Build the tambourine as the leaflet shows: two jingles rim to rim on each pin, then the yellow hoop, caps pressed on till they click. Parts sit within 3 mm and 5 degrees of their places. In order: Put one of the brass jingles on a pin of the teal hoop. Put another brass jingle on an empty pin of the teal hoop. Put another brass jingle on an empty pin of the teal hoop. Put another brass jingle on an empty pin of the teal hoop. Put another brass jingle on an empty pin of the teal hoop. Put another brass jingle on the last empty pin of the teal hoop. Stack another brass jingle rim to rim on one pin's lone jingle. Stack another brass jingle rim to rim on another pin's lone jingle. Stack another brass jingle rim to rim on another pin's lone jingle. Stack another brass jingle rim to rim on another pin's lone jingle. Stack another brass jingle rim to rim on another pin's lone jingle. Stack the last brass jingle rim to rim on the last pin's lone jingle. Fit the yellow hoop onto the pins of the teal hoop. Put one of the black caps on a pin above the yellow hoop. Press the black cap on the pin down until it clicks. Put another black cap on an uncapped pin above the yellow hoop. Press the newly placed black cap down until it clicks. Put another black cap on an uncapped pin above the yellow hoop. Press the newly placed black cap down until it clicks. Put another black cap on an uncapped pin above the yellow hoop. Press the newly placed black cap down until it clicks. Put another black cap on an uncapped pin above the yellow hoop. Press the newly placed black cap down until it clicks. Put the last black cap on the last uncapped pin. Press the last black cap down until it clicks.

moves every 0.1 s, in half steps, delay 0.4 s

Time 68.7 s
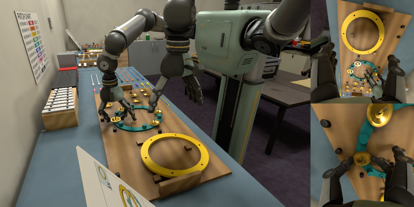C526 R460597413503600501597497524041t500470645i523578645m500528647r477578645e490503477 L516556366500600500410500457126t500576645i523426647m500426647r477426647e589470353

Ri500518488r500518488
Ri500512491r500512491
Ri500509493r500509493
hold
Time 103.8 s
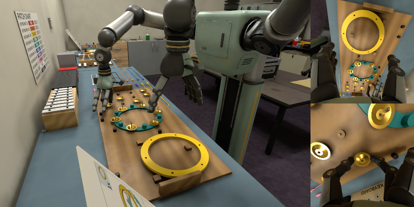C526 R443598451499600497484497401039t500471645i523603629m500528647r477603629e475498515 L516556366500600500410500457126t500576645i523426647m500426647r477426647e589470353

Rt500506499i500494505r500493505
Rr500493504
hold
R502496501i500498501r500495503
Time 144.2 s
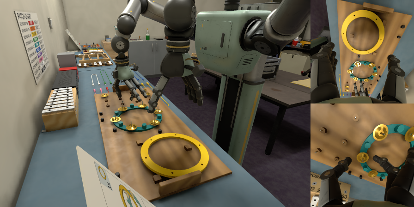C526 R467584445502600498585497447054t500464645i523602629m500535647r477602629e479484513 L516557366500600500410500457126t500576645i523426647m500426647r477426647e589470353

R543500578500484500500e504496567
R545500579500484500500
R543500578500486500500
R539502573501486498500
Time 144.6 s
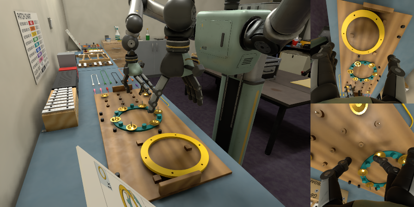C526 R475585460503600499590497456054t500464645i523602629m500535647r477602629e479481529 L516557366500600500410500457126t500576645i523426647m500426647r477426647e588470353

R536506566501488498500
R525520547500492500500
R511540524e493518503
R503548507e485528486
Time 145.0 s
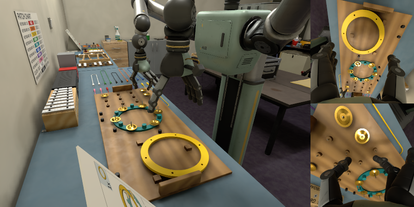C526 R484585476502600498594497466054t500464645i523602629m500535647r477602629e480481545 L516556366500600500410500457126t500576645i523426647m500426647r477426647e588470353

R500542500e483540489
R502530501e486538496
R503518502e492524497
R503508502
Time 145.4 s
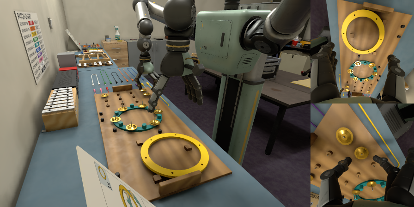C526 R489591486503600499596497473054t500464645i523602629m500535647r477602629e481484553 L516556366500600500410500457126t500576645i523426647m500426647r477426647e588470353

hold
hold
R500500500
hold
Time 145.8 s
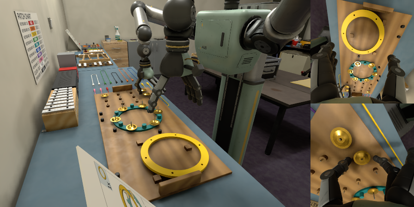C526 R489597486503600499596497472054t500464645i523602629m500535647r477602629e478491552 L516557366500600500410500457126t500576645i523426647m500426647r477426647e588470353

hold
hold
hold
Rt500504500m500496500
R502498501t500505500m500494500
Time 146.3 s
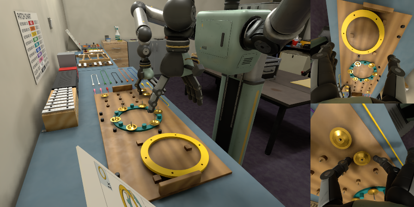C526 R489598486503600499596497472054t500464645i523602629m500535647r477602629e478491552 L516556366500600500410500457126t500576645i523426647m500426647r477426647e588470353

Rt500505500
Rt500505500m500494500
Rt500506500m500494500
Rt500506500m500494500
Rt500502499m500497499
Rt500504499i500498502m500492498r500498502
Rt500506498i500495504m500489496r500495504
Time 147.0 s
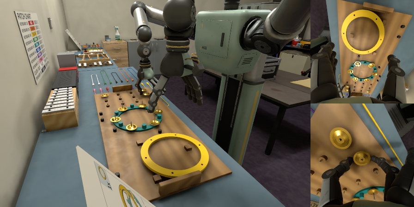C526 R489598486503600499596497472042t500468645i523602629m500528647r477602629e478491552 L516556366500600500410500457126t500576645i523426647m500426647r477426647e588470353

Ri500494505r500494505
Rt500507498i500494505r500494505
Ri500494505m500490498r500494505
Ri500493505r500493505
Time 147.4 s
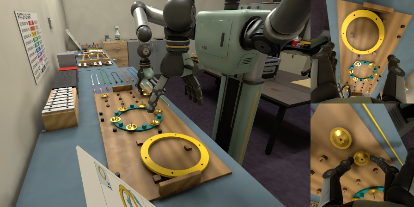C526 R489598486503600499596497472039t500470645i523602630m500527647r477602630e478491552 L516556366500600500410500457126t500576645i523426647m500426647r477426647e588470353

Ri500493505r500493505
Ri500493504r500493504
R502498501i500493504r500493504
R502496501i500493504r500493504
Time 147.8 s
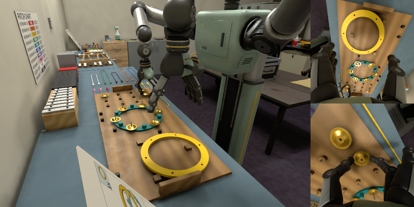C526 R489598486503600499596497472038t500470645i523595635m500526646r477595635e478491552 L516556366500600500410500457126t500576645i523426647m500426647r477426647e588470353

R502494501i500493504r500493504
R502494501
R502492501
R502490501
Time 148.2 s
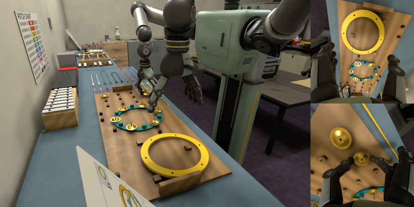C526 R489597486503600499596497472038t500471645i523587641m500527647r477587640e478491552 L516556366500600500410500457126t500576645i523426647m500426647r477426647e588470353

R502490501
R502490501
R502484501
R501474503
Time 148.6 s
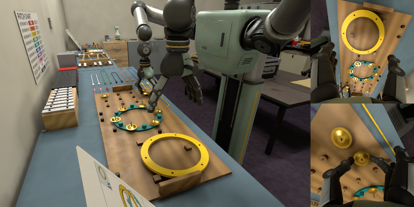C526 R489596486503600499596497472038t500471645i523581644m500527647r477581644e478491552 L516556366500600500410500457126t500576645i523426647m500426647r477426647e588470353

R501464503
R503456499
R504456486
R507464467
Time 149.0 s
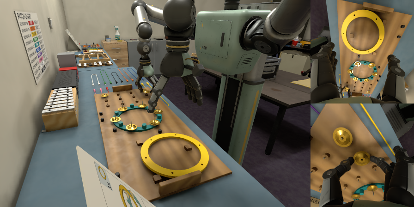C526 R489593486503600499596497472038t500471645i523581644m500527647r477581644e479489553 L516556366500600500410500457126t500576645i523426647m500426647r477426647e588470353

R510476444
R513486432e492480424
R514492423500498500500e493482415
R516494420
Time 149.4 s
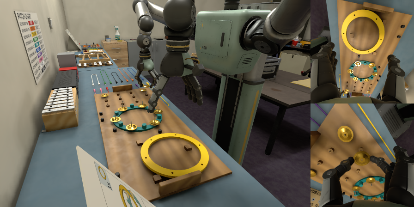C526 R490585484503600498596497472038t500471645i523581644m500526647r477581644e481485554 L516556366500600500410500457126t500576645i523426647m500426647r477426647e588470353

R515494417500498500500
R512494415
R513496413
R515496410e514500412
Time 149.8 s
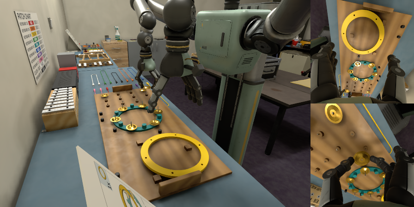C526 R492582469503600499596497473038t500471645i523581644m500526647r477581644e479481540 L516556366500600500410500456126t500576645i523426647m500426647r477426647e588470353

R517494411500498500500e519498412
R516490415e521500419
R517492418497498501500e523504424
R515494417e525506424
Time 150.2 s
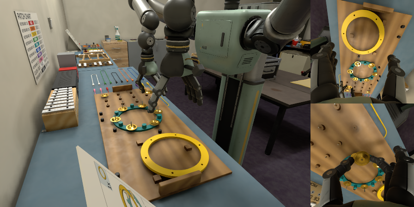C526 R495581450503600500596497474038t500471645i523581644m500526647r477581644e479481520 L516556366500600500410500457126t500576645i523426647m500426647r477426647e588470353

R513494420
R513496425500498500500
R513496432
R510496437
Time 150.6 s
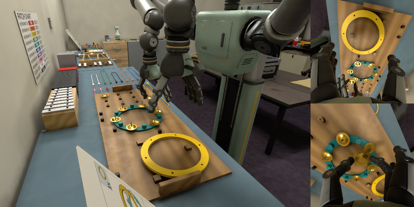C526 R498580431503600500597497475038t500471645i523581644m500526647r477581644e484480502 L516557366500600500410500456126t500576645i523426647m500426647r477426647e588470353

R506506449
R506520466
R504530479
R501532491
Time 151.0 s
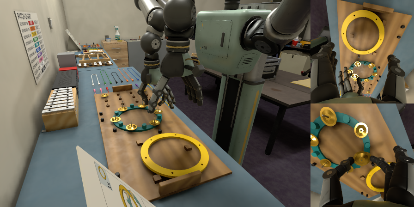C526 R500579414503600500597497476038t500471645i523581644m500526647r477581644e491482486 L516557366500600500410500457126t500576645i523426647m500426647r477426647e588470353

R501526498
R501516503
R501506503
hold
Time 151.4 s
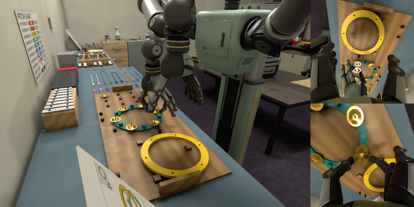C526 R501584407503600500597497476038t500471645i523581644m500526647r477581644e495486478 L516556366500600500410500457126t500576645i523426647m500426647r477426647e588470353

hold
hold
hold
hold
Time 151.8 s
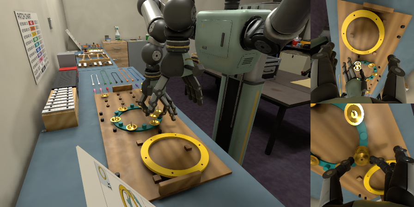C526 R501588406503600500597497476038t500471645i523581644m500526647r477581644e495489477 L516556366500600500410500457126t500576645i523426647m500426647r477426647e588470353

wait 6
R501498506
hold
hold
hold
R501502503
R501506503
R501506503
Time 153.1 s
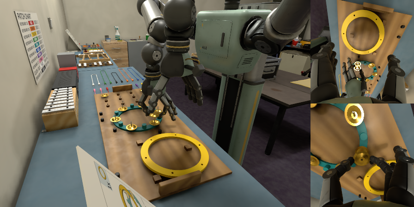C526 R501587407503600500597497476038t500471645i523581644m500526647r477581644e495488477 L516556366500600500410500457126t500576645i523426647m500426647r477426647e588470353

R502504501
R501504503
R501504503
R501502503
hold
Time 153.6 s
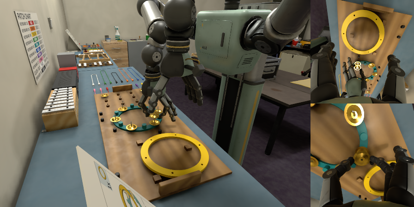C526 R501589407503600500597497476038t500471645i523581644m500526647r477581644e494489477 L516556366500600500410500457126t500576645i523426647m500426647r477426647e588470353

R502500501
hold
hold
hold
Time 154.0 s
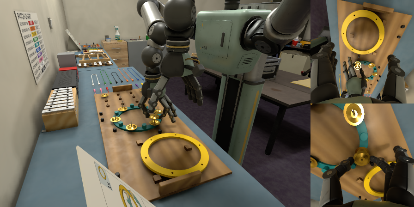C526 R501590407503600500597497476038t500471645i523581644m500526647r477581644e494490477 L516556366500600500410500457126t500576645i523426647m500426647r477426647e588470353

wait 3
R502500504
R502502504
R501504503
R501506503
R502508501
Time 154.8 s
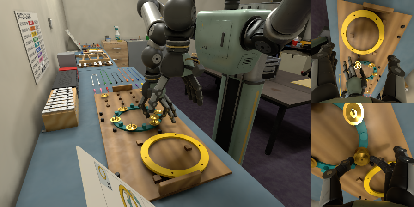C526 R501590406503600500597497476038t500471645i523581644m500526647r477581644e495490477 L516556366500600500410500457126t500576645i523426647m500426647r477426647e588470353

R503510502
R502512504
R502512504
R501510503
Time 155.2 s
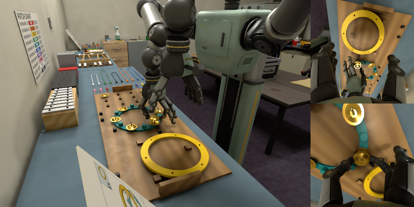C526 R501591406503600500597497476038t500471645i523581644m500526647r477581644e494491477 L516556366500600500410500457126t500576645i523426647m500426647r477426647e588470353

R502508501
R501506503
R501504503
R501502503
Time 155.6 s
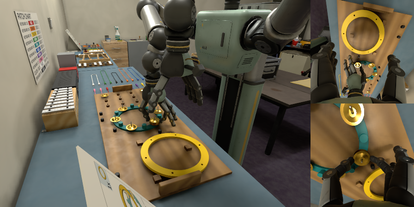C526 R501594406503600500597497476038t500471645i523581644m500526647r477581644e494493476 L516556366500600500410500457126t500576645i523426647m500426647r477426647e588470353

hold
hold
hold
hold
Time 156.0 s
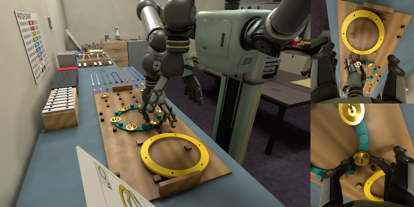C526 R501596406503600500597497476038t500471645i523581644m500526647r477581644e494494476 L516556366500600500410500457126t500576645i523426647m500426647r477426647e588470353

Rt500503500m500495499
Rt500499500m500499500
Rm500501500
hold
Rt500499500m500501500
Rm500501500
Rt500495500i500501499m500505500r500501499
Rt500494500i500511493m500507500r500511494
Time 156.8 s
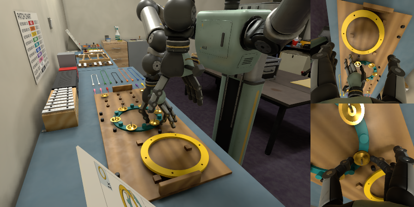C526 R501596406503600500597497476040t500469645i523581644m500527647r477581644e494494476 L516556366500600500410500457126t500576645i523426647m500426647r477426647e588470353

Rt500495500i500514492r500514492
Ri500514492r500513492
Ri500511493r500511491
Ri500508493r500509493
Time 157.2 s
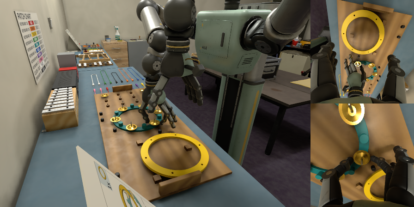C526 R501596406503600500597497476043t500468645i523581644m500529647r477581644e494494476 L516556366500600500410500457126t500576645i523426647m500426647r477426647e588470353

Rr500507494
Ri500504496
Rr500501499
Ri500506494
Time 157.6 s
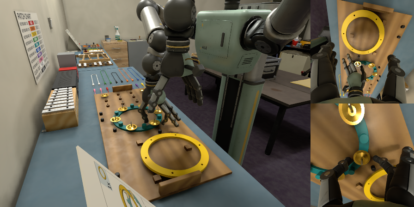C526 R501596406503600500597497476053t500464645i523596635m500535647r477595635e494494476 L516556366500600500410500457126t500576645i523426647m500426647r477426647e588470353

Rr500502498
Ri500504496r500504496
R502492504i500504496e504492500
R502484504r500503498
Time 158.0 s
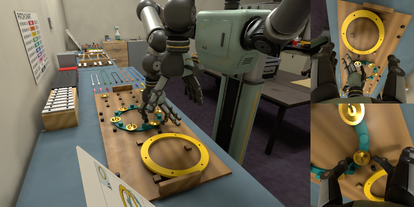C526 R501596406503600500597497476053t500464645i523598633m500535647r477599632e494494476 L516556366500600500410500457126t500576645i523426647m500426647r477426647e588470353

R501476506i500504496
R500470504r500504496
R501462503r500502498
R500460512
R496468528i500504496
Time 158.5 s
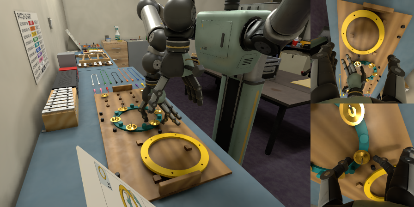C526 R501594407503600500597497476053t500464645i523598633m500535647r477599632e495492476 L516557366500600500410500456126t500576645i523426647m500426647r477426647e588470353

R491478547
R492490561500498500500
R490496572500494500500
R486496574500492500500i500504496e471486560
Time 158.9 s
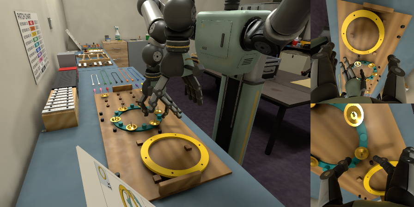C526 R501587407503600500597497476053t500464645i523598633m500535647r477602629e494488478 L516556366500600500410500457126t500576645i523426647m500426647r477426647e588470353

R485496578500492500500e473484564
R486498584500492500500e474486569
R487498587500490500500
R484498587500490500500i500504496
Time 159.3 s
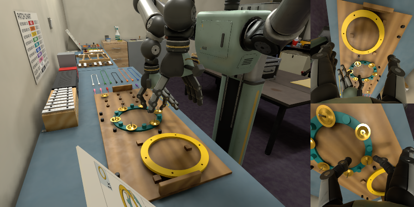C526 R499585419503600499597497478053t500464645i523598633m500535647r477603629e488485489 L516556366500600500410500457126t500576645i523426647m500426647r477426647e588470353

R483498589501490498500
R483498589501490498500
R482498591500490500500
R483500593502490501500e496494583
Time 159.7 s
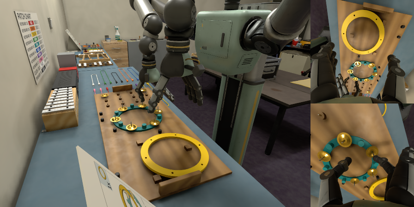C526 R496584437503600499599497484053t500464645i523598633m500535647r477603629e483481505 L516557366500600500410500457126t500576645i523426647m500426647r477426647e588470353

R484502592502490501500i500504496e500494581
R485502590500490500500e502500582
R484500587501490498500e506504583
R485498586501490498500e510506580
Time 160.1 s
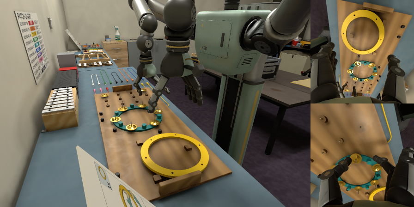C526 R492584456503600499600497492053t500464645i523597634m500535647r477603629e479481523 L516557366500600500410500457126t500576645i523426647m500426647r477426647e588470353

R487498582502490501500e514508578
R487498580502492501500i500504497e518510576
R486498577500494500500e519512574
R486498570500496500500e521514568
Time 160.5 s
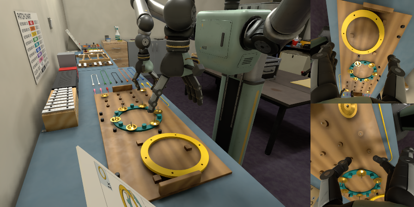C526 R488585475503600499600497500053t500464645i523597634m500535647r477603629e480480542 L516556366500600500410500457126t500576645i523426647m500426647r477426647e588470353

R490510560i500504496
R493526543i500504497
R497534524
R500540512e487536501
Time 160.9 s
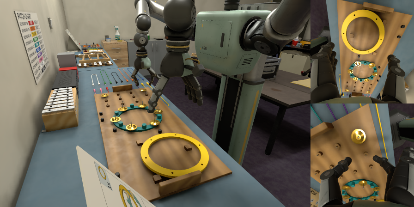C526 R485584492503600500600497506053t500464645i523598633m500535647r477603629e484482560 L516556366500600500410500457126t500576645i523426647m500426647r477426647e588470353

R501538503e486536496
R503534499e488526492
R504524500
R503512499
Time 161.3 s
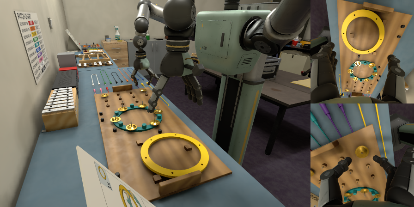C526 R483588502503600500600497507053t500464645i523600631m500535647r477603629e486487569 L516556366500600500410500456126t500576645i523426647m500426647r477426647e588470353

R503506499
hold
hold
hold
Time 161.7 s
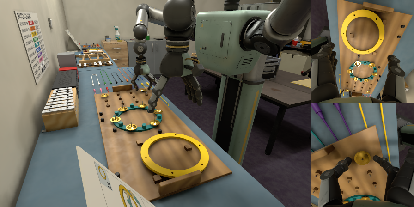C526 R483596502503600500600497507053t500464645i523603629m500535647r477602629e484493569 L516556366500600500410500456126t500576645i523426647m500426647r477426647e588471353

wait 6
R501498498
hold
hold
hold
Rt500504500m500496500
